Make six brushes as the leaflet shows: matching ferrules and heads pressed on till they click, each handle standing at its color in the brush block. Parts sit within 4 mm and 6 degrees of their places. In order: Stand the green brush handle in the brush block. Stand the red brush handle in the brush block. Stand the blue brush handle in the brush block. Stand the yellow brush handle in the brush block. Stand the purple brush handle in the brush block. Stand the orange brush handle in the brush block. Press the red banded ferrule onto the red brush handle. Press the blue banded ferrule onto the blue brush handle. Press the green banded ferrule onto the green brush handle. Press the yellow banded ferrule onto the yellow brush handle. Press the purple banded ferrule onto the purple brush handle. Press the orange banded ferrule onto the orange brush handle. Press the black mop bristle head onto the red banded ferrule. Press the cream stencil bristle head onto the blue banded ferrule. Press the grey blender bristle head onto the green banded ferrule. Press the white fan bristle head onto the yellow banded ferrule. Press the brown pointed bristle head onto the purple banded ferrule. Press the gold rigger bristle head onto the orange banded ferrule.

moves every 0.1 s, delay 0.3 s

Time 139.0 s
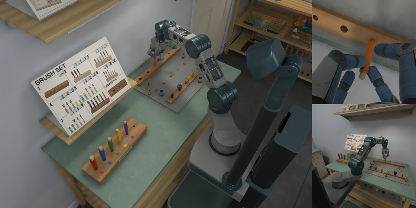C550 R499763582485595529411500455009t500493655i537500657m500521656r462500658e550690505

R499482500
R500476499
R501471492500499500500
R505471481500499501500
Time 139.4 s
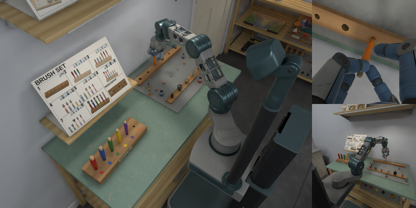C550 R499759582485595529411500455000t500501651i537500657m500516655r462500658e551690505

R510477468499498502500
R513485459499497502500
R513490455498496502500
R513491454498496502500
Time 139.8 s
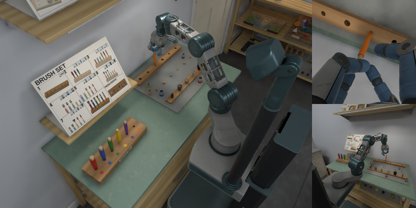C550 R501748574483594529411498454000t500501651i537500657m500516655r462500658e556682498

R508493454498495501500
R501495453499494500500
R494498452499493500500
R493499451499492500500
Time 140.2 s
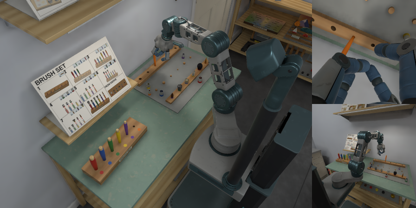C550 R506744555479594527414495449000t500501651i537500657m500516655r462500658e568672485

R493499452499492500500
R493499452499492499500
R491501452499492499500
R490502452499491500500
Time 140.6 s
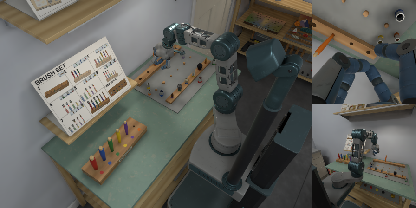C550 R504743534476594524420495440000t500501651i537500657m500516655r462500658e575668474

R491502453499491500500
R491501454499492500500
R490500454499492499500
R489499454499492499500
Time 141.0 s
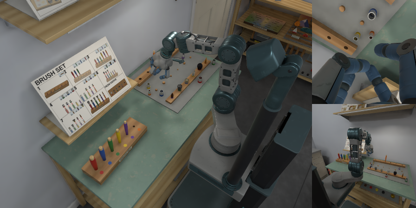C550 R500743514473594521429495430000t500501651i537500657m500516655r462500658e580666467

R485499455499490500500
R480500457500489500500
R476500460500488500500
R474500461499487500500
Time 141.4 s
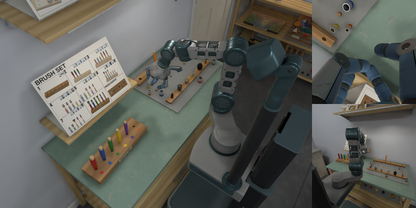C550 R495743494471594517438495422000t500501651i537500657m500516655r462500658e582666464

R473499462499487500500
R473499461500487500500
R472500460500487500500
R473501461500488500500
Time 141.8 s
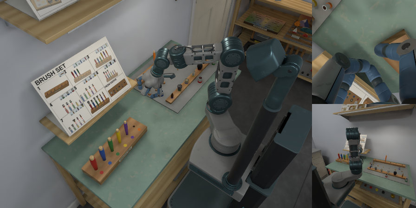C550 R485743477469594511453495412000t500501651i537500657m500516655r462500658e575666464

R478507468500490500500
R483514476499493500500
R489519487499496501500e486504500
R495520495
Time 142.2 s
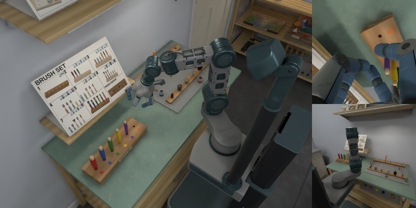C550 R474744461468594506469496405000t500501651i537500657m500516655r462500658e565666462

R500516499
R499510500
R499505500500500500500
hold
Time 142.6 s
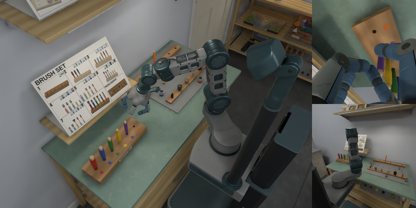C550 R471752457467594505472495404000t500501651i537500657m500516655r462500658e560668461

hold
hold
hold
R502499503500501500500t500488504i490500501m500511503r511500500
R505498506500502500500t500465506i502500500m500523502r499500499
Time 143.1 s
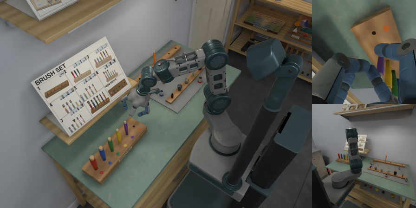C550 R471753457467594505473495404000t500501651i537500657m500516655r462500658e560668461

R510496513500504499500t500460506i505500500m500523502r496500499
R515494519500506499500
R521493527501509499500r495500500
R525492533501510499500m500503500
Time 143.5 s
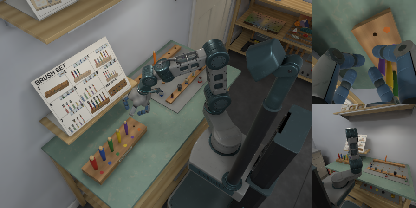C550 R473752460468594506470495405042t500472657i536500658m500533657r464500657e562667462

R527491535501511498500
R527491535501511498500
R526492534501511498500
R525493533501511498500
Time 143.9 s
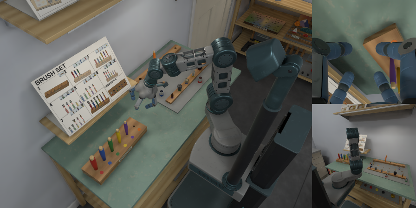C550 R483749473470595511456497410062t500459658i541500658m500540657r460500657e571666464

R524493535501511498500
R521494537501511498500
R517495539500510498500
R512497541500508499500
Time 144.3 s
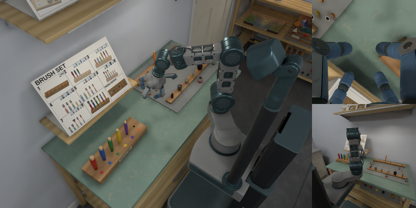C550 R494746488475595517442499418062t500459658i541500658m500541657r460500657e579666465

R507499543500507499500
R503500544500507499500
R501501545500507500500
R501502545500506500500
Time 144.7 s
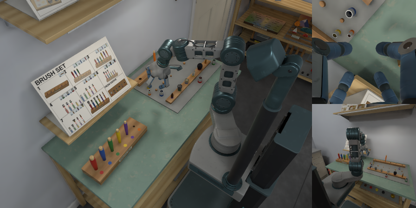C550 R499744505479596519432500426062t500459658i541500658m500541657r460500657e578666467

R502501544500506500500
R503500544500507500500
R503499545500507500500
R503499545500507500500e486511524
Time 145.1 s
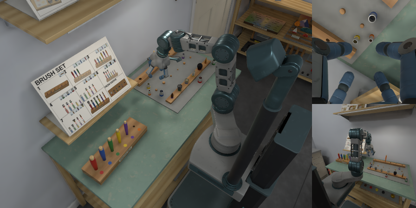C550 R500745525482596520426500433062t500459658i541500658m500541657r459500657e571668473

R502500545500506499500
R503500545500506499500
R502501545500507500500
R502502545500507500500
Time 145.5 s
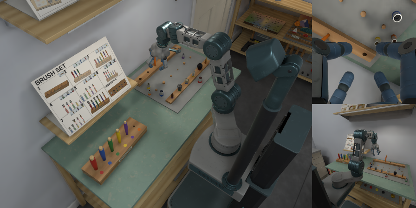C550 R501745544485597520419500441062t500459658i541500658m500541657r459500657e564672483

R502502546500506500500
R501503545501506500500
R498505541501505500500
R496507535501504500500
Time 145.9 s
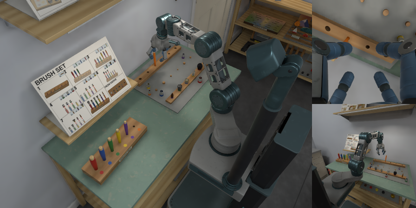C550 R502745564487597520414499449062t500459658i541500658m500541657r459500657e556680495

R494509527
R493510519
R494508512
R496505507
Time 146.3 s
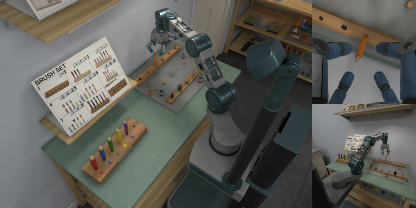C550 R501748579489597521411500454062t500459658i541500658m500541657r459500657e548690505

R497502503
hold
hold
hold
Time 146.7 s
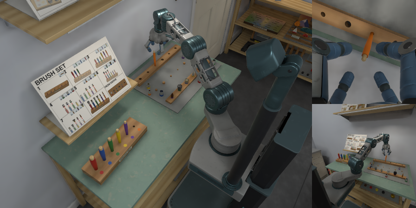C550 R499751582489597521411500454062t500459658i541500658m500541657r459500657e545694508

R500501500
R500503500
R500507500
R500510499
R500514500
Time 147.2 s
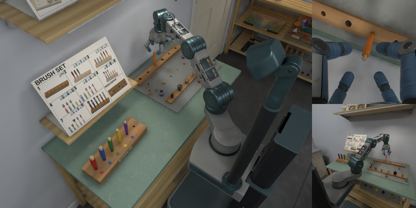C550 R499751582489597522411500454062t500459658i541500658m500541657r459500657e545694508

R500516499
R500517500
R500516500
R500513500
